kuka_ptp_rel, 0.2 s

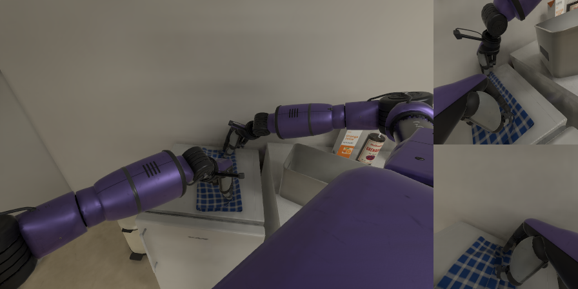R joints 80 77 -100 99 46 -36 95, 809 -672 46, 26 34 -90, 79 -62 0, 30, tips 26 43 218, 27 121 220, 11 76 130, -18 70 116, -37 68 104. L joints 75 -19 -94 70 -125 51 -127, 551 -475 46, -17 -15 -97, -66 75 0, 0, tips 28 -70 215, 29 -95 217, 12 -79 109, -17 -75 98, -38 -73 89. Torso joints 526. Head -38 34. Camera 112 -55 731, 65 -51 -57, -61 -79 1

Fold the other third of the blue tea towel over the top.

R: PTP_REL {A1 0.51, A2 0.06, A3 0.16, A4 0.40, A5 0.59, A6 -1.10, A7 -0.75}
R: GRIP(29.9)
L: PTP_REL {A1 0.01, A2 0.03, A3 0.00, A4 0.07, A5 -0.03, A6 0.01, A7 0.05}
